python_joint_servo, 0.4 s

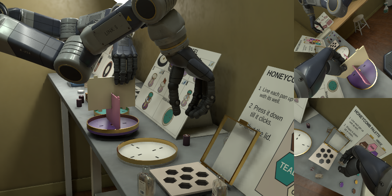R joints 23 76 40 51 -18 -102 -57, 563 -509 203, -17 -2 -99, 97 16 -17, 15, tips 15 32 124, 21 62 126, 4 62 125, -13 63 121, -28 65 109. L joints 16 78 -72 71 102 -74 -43, 490 -52 176, -7 -6 -100, 7 100 -6, 0, tips 15 -40 125, 21 -56 125, 4 -53 125, -13 -50 122, -28 -51 110. Torso joints 555. Base. Camera 317 -1242 431, 21 94 -25, 98 -22 0
right.servo_j([0.393, 1.326, 0.698, 0.895, -0.318, -1.783, -0.997])
right.gripper.move(0.015)
right.move_thumb(0.015, 0.032, 0.124)
right.move_index(0.021, 0.062, 0.126)
right.move_middle(0.004, 0.062, 0.125)
right.move_ring(-0.013, 0.063, 0.121)
right.move_little(-0.028, 0.065, 0.109)
left.servo_j([0.287, 1.358, -1.259, 1.244, 1.784, -1.300, -0.749])
left.gripper.move(0.000)
left.move_thumb(0.015, -0.040, 0.125)
left.move_index(0.021, -0.056, 0.125)
left.move_middle(0.004, -0.053, 0.125)
left.move_ring(-0.013, -0.050, 0.122)
left.move_little(-0.028, -0.051, 0.110)
torso.move(0.555)
base.move(0.000, 0.000, 0.000)

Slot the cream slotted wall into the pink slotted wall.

right.servo_j([0.394, 1.327, 0.697, 0.888, -0.319, -1.780, -0.995])
right.gripper.move(0.016)
right.move_index(0.021, 0.062, 0.125)
right.move_middle(0.004, 0.063, 0.125)
right.move_ring(-0.013, 0.062, 0.121)
left.servo_j([0.286, 1.294, -1.282, 1.229, 1.745, -1.266, -0.790])
left.move_thumb(0.015, -0.054, 0.119)
left.move_index(0.021, -0.048, 0.122)
left.move_middle(0.004, -0.049, 0.123)
left.move_ring(-0.013, -0.049, 0.121)
